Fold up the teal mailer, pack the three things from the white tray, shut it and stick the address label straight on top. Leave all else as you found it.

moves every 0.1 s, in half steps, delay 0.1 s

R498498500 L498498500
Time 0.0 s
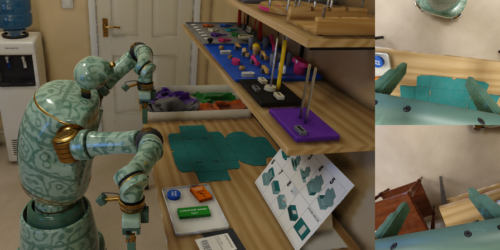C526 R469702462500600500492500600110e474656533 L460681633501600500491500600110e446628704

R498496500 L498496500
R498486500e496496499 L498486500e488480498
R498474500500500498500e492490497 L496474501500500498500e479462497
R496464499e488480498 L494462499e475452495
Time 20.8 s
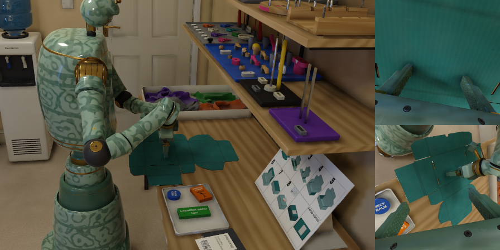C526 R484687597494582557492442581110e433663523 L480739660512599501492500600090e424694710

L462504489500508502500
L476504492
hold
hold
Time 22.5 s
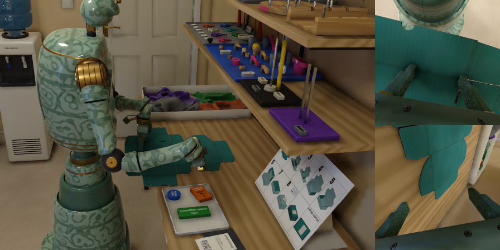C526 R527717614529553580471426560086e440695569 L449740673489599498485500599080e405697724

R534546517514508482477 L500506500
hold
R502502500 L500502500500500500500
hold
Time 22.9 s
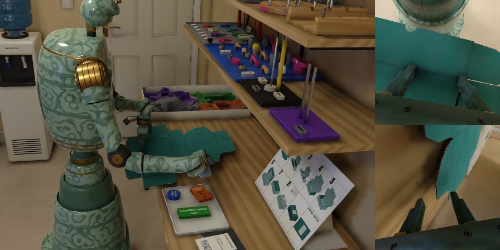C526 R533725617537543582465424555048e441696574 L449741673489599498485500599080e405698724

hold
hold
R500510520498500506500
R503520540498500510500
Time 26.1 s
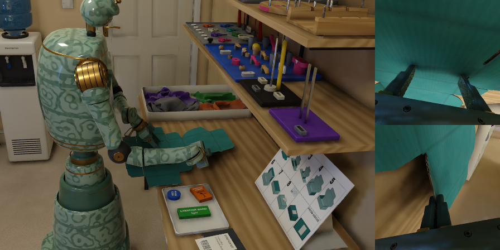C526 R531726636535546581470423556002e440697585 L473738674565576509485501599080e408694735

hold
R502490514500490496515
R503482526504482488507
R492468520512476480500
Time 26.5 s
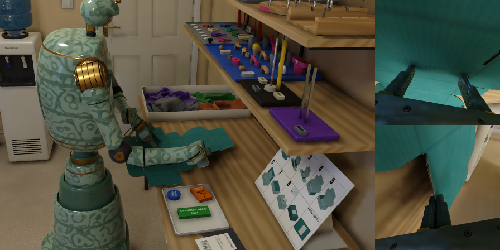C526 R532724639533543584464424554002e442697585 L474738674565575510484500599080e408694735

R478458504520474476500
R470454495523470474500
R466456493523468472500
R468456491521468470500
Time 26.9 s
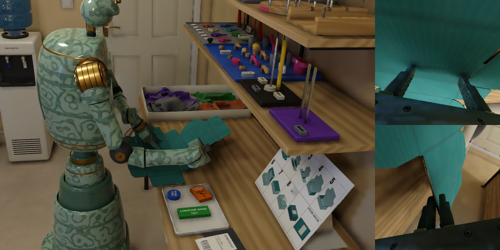C526 R527717639525527593444426537009e441697584 L473738674565575510485500599080e408694735

R466458491521468468500
R464460493519466468500e520492492
R462464493517464466500e524490492
R458468493515462464500e528486487
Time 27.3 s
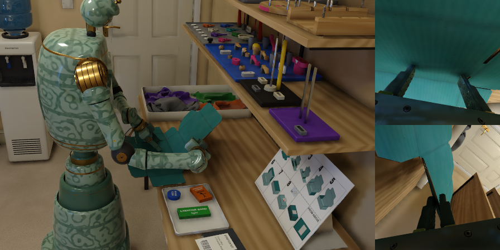C526 R520709637507510599422439512010e444696581 L474738674565575510484500599080e408694735

R454472491513460464500e528484485
R452474493509460462500e524488484
R450478495505464460500e512494484
R446482495499474458500e490502484
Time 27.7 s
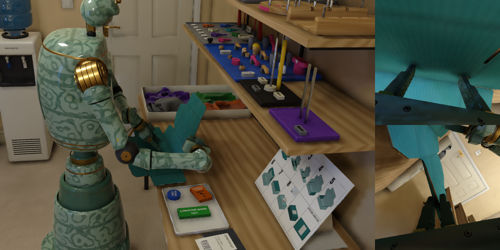C526 R510703634481504598407466483010e449693576 L474738674565575510484501599079e408694735

R442486493497482458500e468510487
R440490493495484456500
R442492493493484456500
R444496495495482456500
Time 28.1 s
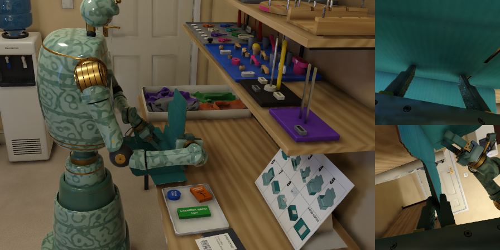C526 R499701631474515595404496474010e441695573 L474737674565575509484502599079e408693735

R442500495499478456500
R442504497501478458500
R444508497501480458500e464510501 L496514498504502504500
R444514495499480456500e460510505
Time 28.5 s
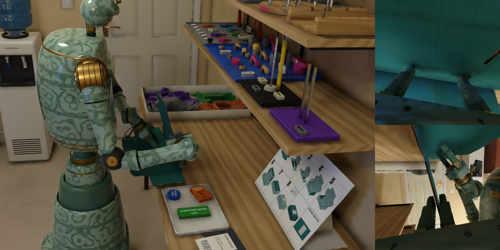C526 R488701629468525591412526462009e434697571 L473738674565575509485501599080e408693735

R446518495497482456500
R448522493495484456500e454506491
R452522493495486460500e454504489
R468516495495490474500
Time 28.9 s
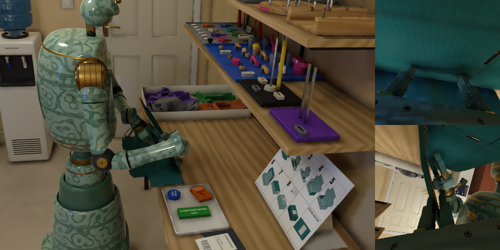C526 R478705627468536587427549453009e427698571 L473738674565575509486500599080e408693735

R492504500498496494500
R520490508504502524500
R544478511511506548500
R560478513507512556500
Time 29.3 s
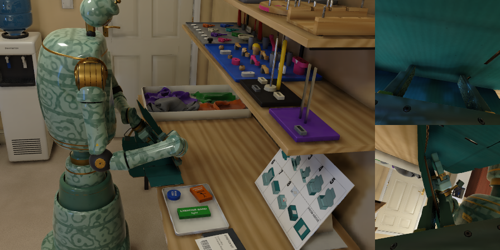C526 R480704628464530588423544454009e429697569 L473738674565575509486500599080e408693735

R562482513499516554500e556488501
R562486513495522552500
R562488515493526550500
R564496513491526550500
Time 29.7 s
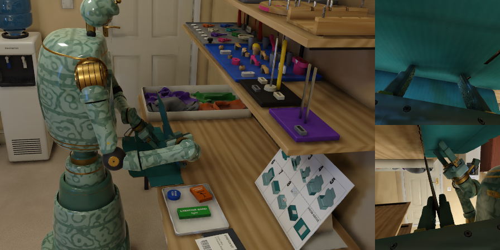C526 R493701631468518593407511466008e439695569 L473738674565576509486500599080e408693735

R566502513487524550500
R568506513485522550500e542488519
R566510513485518548500e544486525
R564516515485516548500
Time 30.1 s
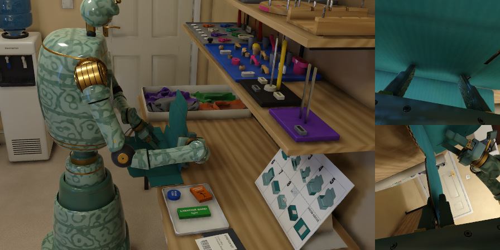C526 R506702634475517595406474480008e448692572 L473738674565576509486500599080e408693735

R560520513485516546514
R550518501487510536500
R536512487490504524500
R527504467494502514500
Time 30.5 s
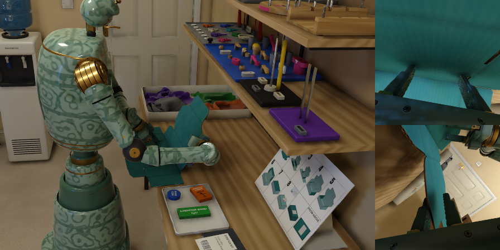C526 R516705634477518596414450489022e456688574 L473738674565576509486500599080e408693735

R523496450496502508500
R521490440498502504500
R519490444498500504500
R513494466
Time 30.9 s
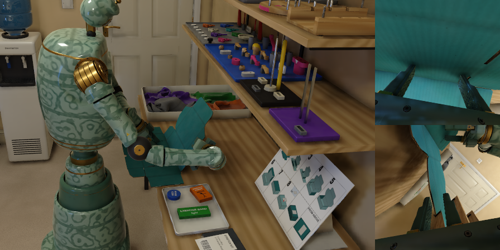C526 R521704623476519595417444491022e462682568 L473738674565576509486500599080e408693735

R506498488
hold
hold
hold
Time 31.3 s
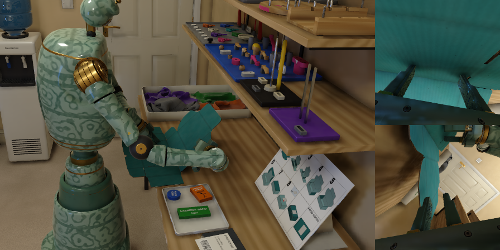C526 R522703621476519595418444491022e463681567 L473738674565576509486500599080e408693735

R494518490480508518490
R490538480461514537484
R486546476453516547500
R486544478453516547495
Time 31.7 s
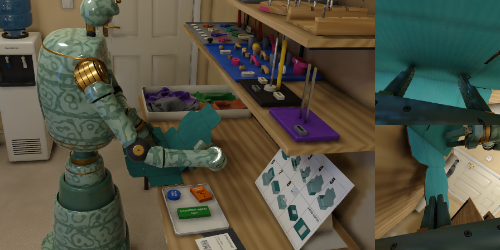C526 R520709618478535591431428511002e461682562 L473738674565576509486500599080e408693735

R486552482451516547500e500492484
R490558488453516545500
R492568498451516547500
R494572504451516547500
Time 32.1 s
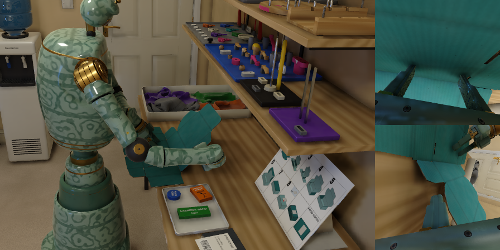C526 R517722616472556578462419545000e463679561 L473738674565576509486500599080e408693735

R494572508451516545500
R488566512455514543500
R473550537467510531500
R459530557480506514500
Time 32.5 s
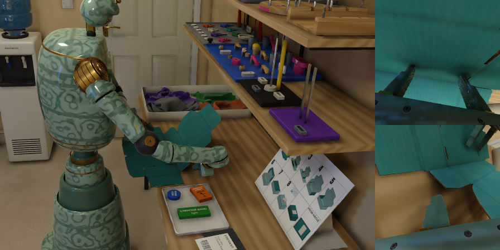C526 R515734618461567563489428569000e469677568 L473738674565576509486500599080e408693735

R449500541488504496500
R444474511490504486500
R438464503488502480500
R436470513486502476500e439518443 L500510500
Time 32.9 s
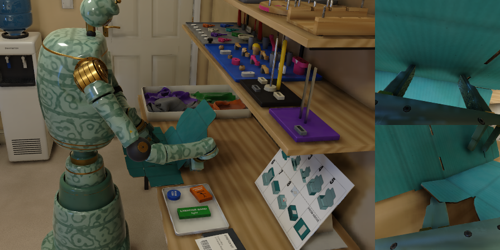C526 R504732624467576556488438577000e458682559 L473738674565576509486500599080e408693735

R441478531485504474500
R447486545485504472500
R461490555483504472500
R473496563483506470500
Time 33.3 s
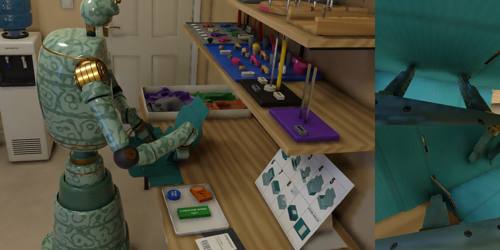C526 R494728630483586548480449584000e451684555 L473738674565576509486500599080e408693735

R489506566483506468500
R503516566483506466500
R521528558483506464500
R529536545483506466500 L500510502500500504500
